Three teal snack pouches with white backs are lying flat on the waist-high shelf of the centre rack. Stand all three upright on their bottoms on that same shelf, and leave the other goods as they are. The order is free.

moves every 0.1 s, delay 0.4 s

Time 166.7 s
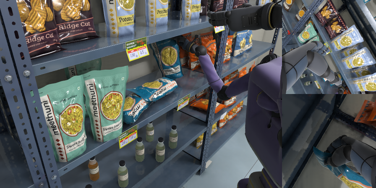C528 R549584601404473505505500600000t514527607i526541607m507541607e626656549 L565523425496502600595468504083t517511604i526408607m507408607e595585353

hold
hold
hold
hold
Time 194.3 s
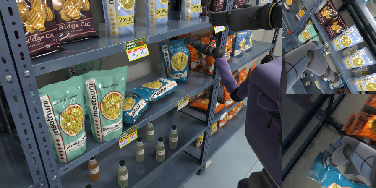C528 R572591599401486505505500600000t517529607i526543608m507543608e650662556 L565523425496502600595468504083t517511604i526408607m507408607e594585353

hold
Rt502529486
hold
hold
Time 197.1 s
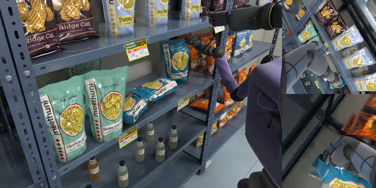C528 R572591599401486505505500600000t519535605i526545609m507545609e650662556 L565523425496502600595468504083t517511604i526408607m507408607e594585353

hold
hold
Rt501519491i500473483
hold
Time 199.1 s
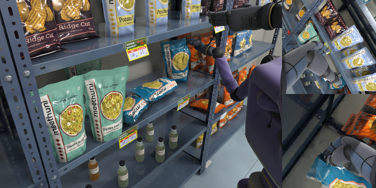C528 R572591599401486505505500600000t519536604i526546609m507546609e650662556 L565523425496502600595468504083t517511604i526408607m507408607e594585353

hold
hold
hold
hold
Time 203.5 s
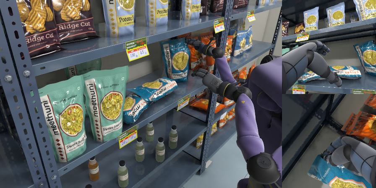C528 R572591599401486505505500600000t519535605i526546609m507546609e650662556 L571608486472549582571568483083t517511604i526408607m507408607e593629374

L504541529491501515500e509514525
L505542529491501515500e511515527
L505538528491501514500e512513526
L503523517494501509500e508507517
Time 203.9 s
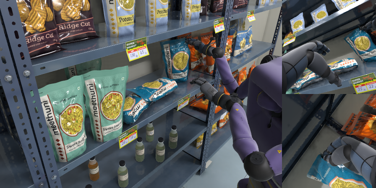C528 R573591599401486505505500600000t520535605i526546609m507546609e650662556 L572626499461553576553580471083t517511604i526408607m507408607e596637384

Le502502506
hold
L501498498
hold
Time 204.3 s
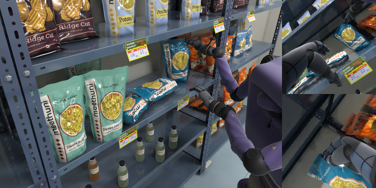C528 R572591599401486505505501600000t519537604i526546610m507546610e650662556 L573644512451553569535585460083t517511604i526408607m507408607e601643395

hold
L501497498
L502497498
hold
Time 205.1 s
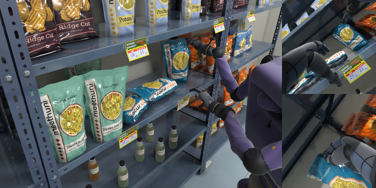C528 R572591599401486505505500600000t520537604i526545609m507545609e650662556 L573644512450553569534585459083t517511604i526408607m507408607e602644396

hold
hold
hold
hold
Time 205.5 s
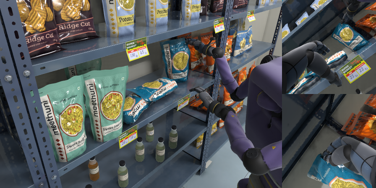C528 R572591599401486505505500600000t519535605i526545609m507545609e650662556 L573644512450553569534585459083t517511604i526408607m507408607e602644396

hold
R503499501
R505499503
R506498505
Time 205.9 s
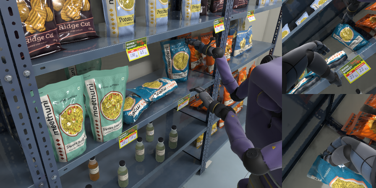C528 R572591599401486505505500600000t519535605i526545609m507545609e650662556 L573644512450553569534585459083t517511604i526408607m507408607e602644396

R507498506
R508499507
R508499507
R509499508
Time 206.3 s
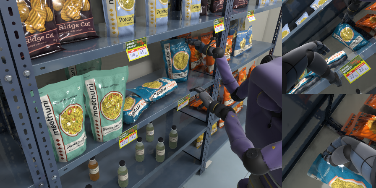C528 R573591600401486505505501600000t519535605i526545609m507545609e651662556 L573644512450553569534585459083t517511604i526408607m507408607e602644396

R509499508
R508498507
R507498506
R506499505
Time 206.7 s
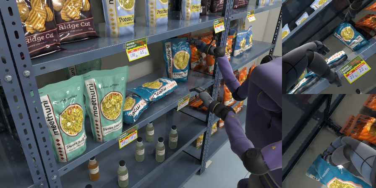C528 R576592603401486505505500600000t519535605i526546609m507546609e653661557 L573644512450553569534585459083t517511604i526408607m507408607e602644396

R505499504
R504498502
hold
hold
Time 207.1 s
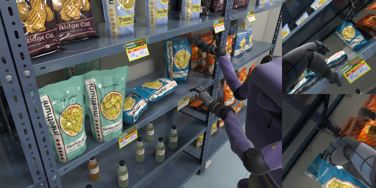C528 R579592607401486505505500600000t519535605i526546609m507546609e656661558 L573644512450553569534585459083t517511604i526408607m507408607e602644396

hold
hold
hold
hold
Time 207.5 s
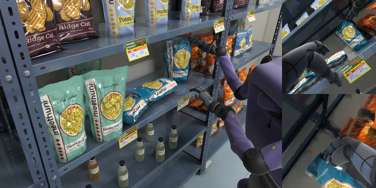C528 R580592608401486505505500600000t519536604i526545609m507545609e657661559 L573644512450553569534585459083t517511604i526408607m507408607e602644396

hold
hold
hold
hold
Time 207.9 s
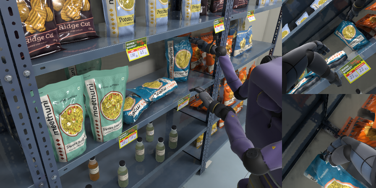C528 R580592608401486505505500600000t520538604i526545609m507545609e657661559 L573644512450553569534585459083t517511604i526408607m507408607e602644396

hold
hold
hold
hold
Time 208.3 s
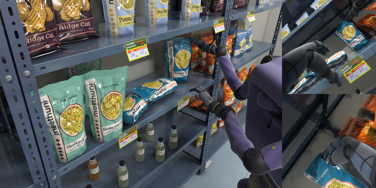C528 R580592608401486505505500600000t519536604i526545609m507545609e657661559 L573644512450553569534585459083t517511604i526408607m507408607e602644396

hold
hold
hold
hold
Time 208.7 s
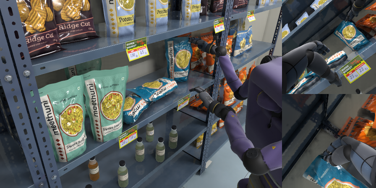C528 R580592608401486505505500600000t518534605i526544609m507544609e657661559 L573644512450553569534585459083t517511604i526408607m507408607e602644396

Rt501526487
hold
hold
hold
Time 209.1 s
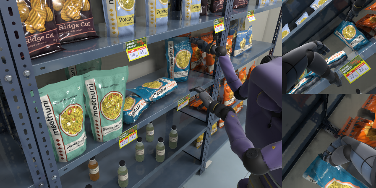C528 R580592608401486505505500600000t520533605i526542608m507542608e657661559 L573644512450553569534585459083t517511604i526408607m507408607e602644396

hold
Rt500524488
R501498500
R500499502
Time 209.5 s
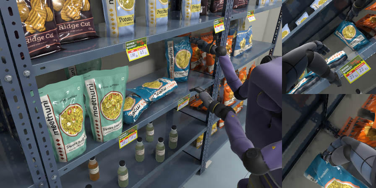C528 R580592608401486505505500600000t520535605i526545609m507545609e657661559 L573644512450553569534585459083t517511604i526408607m507408607e602644396

R500500505
R499500507
R498501508e502496505
R497502509
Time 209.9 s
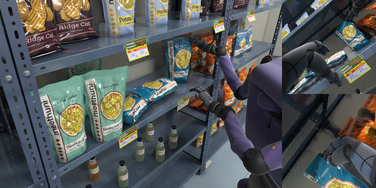C528 R580592608401486505505500600000t519536604i526546610m507546610e657661559 L573644512450553569534585459083t517511604i526408607m507408607e602644396

R497502510
R497501510
R498501509
R499501507
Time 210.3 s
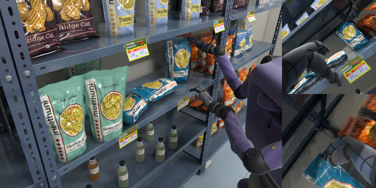C528 R579593612401486505505500600000t519536604i526546609m507545609e657660560 L573644512450553569534585459083t517511604i526408607m507408607e602644396

R499501505
hold
hold
hold
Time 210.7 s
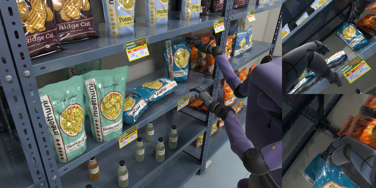C528 R577594617401486505505500600000t519535605i526545609m507545609e657659561 L573644512450553569534585459083t517511604i526408607m507408607e602644396

hold
hold
hold
hold
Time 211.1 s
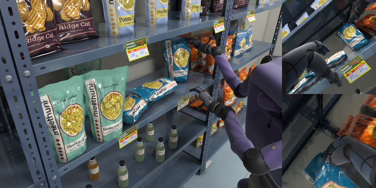C528 R577595618401486505505500600000t519535604i526546609m507546609e657659562 L573644512450553569534585459083t517511604i526408607m507408607e602644396

hold
hold
hold
hold
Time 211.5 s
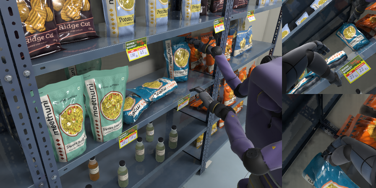C528 R577595618401486505505500600000t520536604i526546609m507546609e657659562 L573644512450553569534585459083t517511604i526408607m507408607e602644396

hold
hold
hold
R501498499500500499500
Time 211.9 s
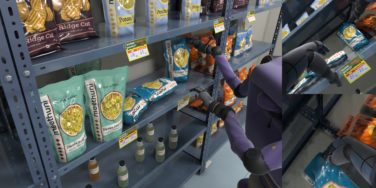C528 R577595618401486505505500600000t519536604i526546609m507546609e657659562 L573644512450553569534585459083t517511604i526408607m507408607e602644396

hold
R501498499500500500500
hold
hold
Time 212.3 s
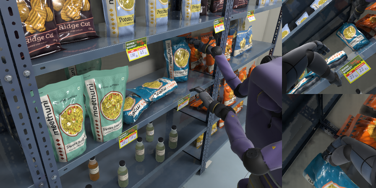C528 R577595618401486505505500600000t519535604i526545609m507545609e657659562 L573644512450553569534585459083t517511604i526408607m507408607e602644396

R502498496
R502497493
R502496490
R502495489t500521490
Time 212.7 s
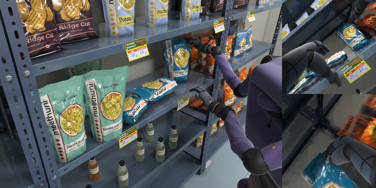C528 R577595618401486505505501600000t520536604i526545609m507545609e657658562 L573644512450553569534585459083t517511604i526408607m507408607e602644396

R502495488
R502494487
R502494488
R502495488
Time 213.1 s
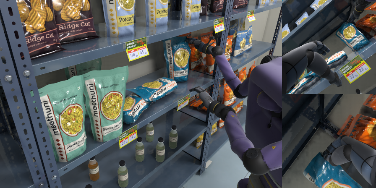C528 R577594615401486505505501600000t520537604i526546610m507546610e656659561 L573644512450553569534585459083t517511604i526408607m507408607e602644396

R502496490t501522489
R502496492
hold
hold
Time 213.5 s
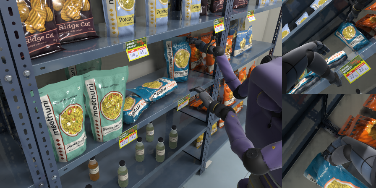C528 R577593610401486505505501600000t519537604i526546610m507546610e655660559 L573644512450553569534585459083t517511604i526408607m507408607e602644396

R501498498
hold
hold
hold
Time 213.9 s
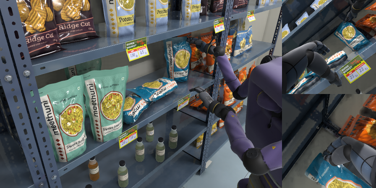C528 R577592608401486505505501600000t519536605i526546609m507546609e654661559 L573644512450553569534585459083t517511604i526408607m507408607e602644396

hold
hold
hold
hold
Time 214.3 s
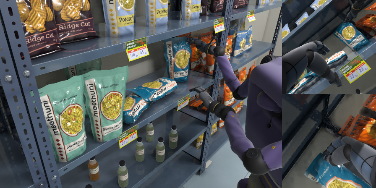C528 R577592607401486505505501600000t519535605i526545609m507545609e654661558 L573644512450553569534585459083t517511604i526408607m507408607e602644396

hold
hold
hold
hold
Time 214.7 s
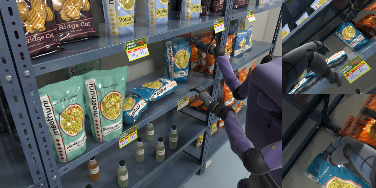C528 R577592608401486505505501600000t519536604i526546609m507546609e654661558 L573644512450553569534585459083t517511604i526408607m507408607e602644396

hold
hold
hold
hold
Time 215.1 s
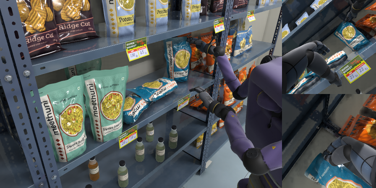C528 R577592608401486505505501600000t519537604i526546609m507546609e654661559 L573644512450553569534585459083t517511604i526408607m507408607e602644396

hold
hold
hold
hold
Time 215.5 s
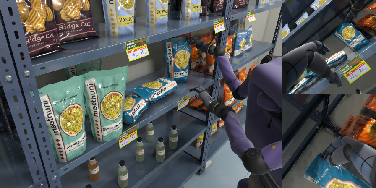C528 R577592608401486505505501600000t519535605i526545609m507545609e654661559 L573644512450553569534585459083t517511604i526408607m507408607e602644396

R502498497
R502497494
R502497492e501500499
R502497491e501500499
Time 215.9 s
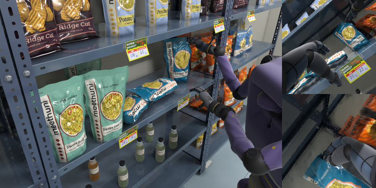C528 R577592608401486505505501600000t520535605i526545609m507545609e654661559 L573644512450553569534585459083t517511604i526408607m507408607e602644396

R502497490
R502497490
R501497491
R502497493
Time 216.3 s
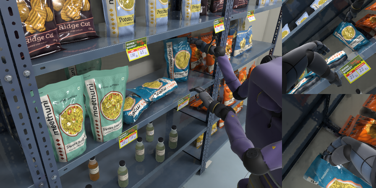C528 R577592605401486505505501600000t520536605i526545609m507545609e654661558 L573644512450553569534585459083t517511604i526408607m507408607e602644396

R502497496
hold
hold
hold
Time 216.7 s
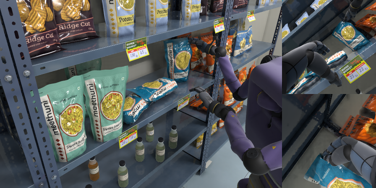C528 R577591602401486505505501600000t519535605i526545609m507545609e654661557 L573644512450553569534585459083t517511604i526408607m507408607e602644396

hold
hold
hold
hold
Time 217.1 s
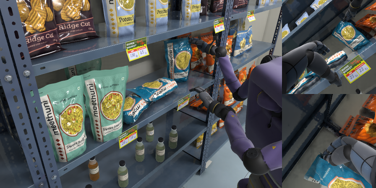C528 R578591601401486505505501600000t521536605i526545609m507545609e654662557 L573644512450553569534585459083t517511604i526408607m507408607e602644396

hold
hold
hold
hold
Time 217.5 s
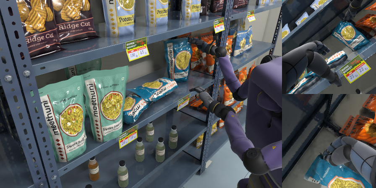C528 R578591601401486505505501600000t520536605i526545609m507545609e654662557 L573644512450553569534585459083t517511604i526408607m507408607e602644396

hold
hold
hold
hold
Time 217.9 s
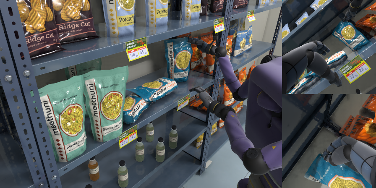C528 R578591601401486505505501600000t520536605i526544609m507544609e654662557 L573644512450553569534585459083t517511604i526408607m507408607e602644396

hold
hold
hold
hold
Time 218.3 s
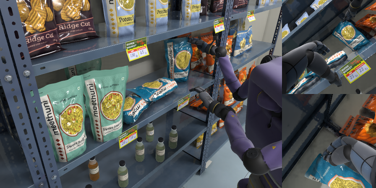C528 R578591601401486505505501600000t520535605i526544609m507544609e654662557 L573644512450553569534585459083t517511604i526408607m507408607e602644396

hold
hold
hold
hold
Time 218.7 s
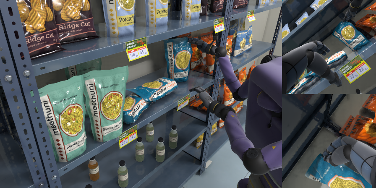C528 R578591601401486505505501600000t519534605i526544609m507544609e654662557 L573644512450553569534585459083t517511604i526408607m507408607e602644396

hold
hold
hold
hold
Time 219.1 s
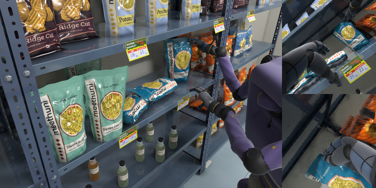C528 R578591601401486505505501600000t519534605i526544609m507544609e654662557 L573644512450553569534585459083t517511604i526408607m507408607e602644396

hold
hold
hold
hold
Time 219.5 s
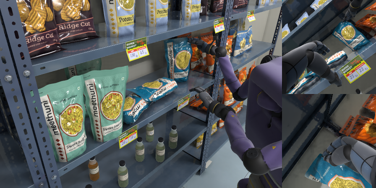C528 R578591601401486505505501600000t519534605i526544609m507544609e654662557 L573644512450553569534585459083t517511604i526408607m507408607e602644396

hold
hold
hold
hold
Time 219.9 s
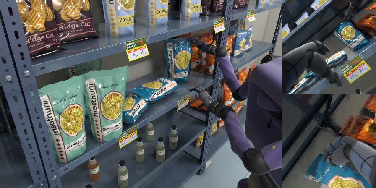C528 R578591601401486505505501600000t519534605i526544609m507544609e654662557 L573644512450553569534585459083t517511604i526408607m507408607e602644396

hold
hold
hold
hold
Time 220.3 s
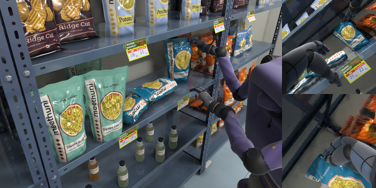C528 R578591601401486505505501600000t518535605i526545609m507545609e654662557 L573644512450553569534585459083t517511604i526408607m507408607e602644396

hold
hold
hold
hold
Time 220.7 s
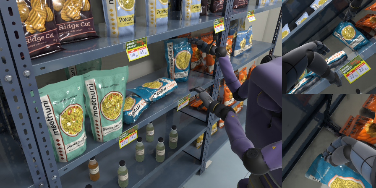C528 R578591601401486505505501600000t518535605i526544609m507544609e654662557 L573644512450553569534585459083t517511604i526408607m507408607e602644396

hold
hold
hold
hold
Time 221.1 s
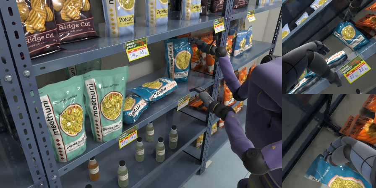C528 R578591601401486505505501600000t518535605i526544609m507544609e654662557 L573644512450553569534585459083t517511604i526408607m507408607e602644396

hold
hold
hold
hold
